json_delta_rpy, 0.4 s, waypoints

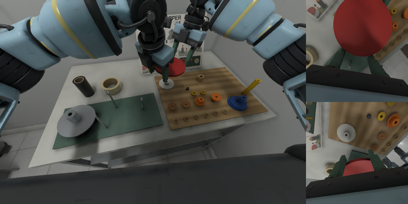R 605 -151 182, -15 21 -97, -76 -65 -3, 61. L 517 -51 187, 19 -18 -96, -76 -65 -2, 61. Base. Head -5 54. Camera 206 -5 441, 58 -5 -81, -8 -100 0

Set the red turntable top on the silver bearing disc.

{"right": {"position": {"x": -3.1, "y": 4.3, "z": 0.2}, "rotation": {"roll": 0.6, "pitch": 0.4, "yaw": 0.3}}, "left": {"position": {"x": 2.4, "y": -3.2, "z": 0.4}, "rotation": {"roll": -0.5, "pitch": -0.5, "yaw": 0.0}}, "base": {"forward": -2.5, "left": 5.1, "turn_left": 0.0}}
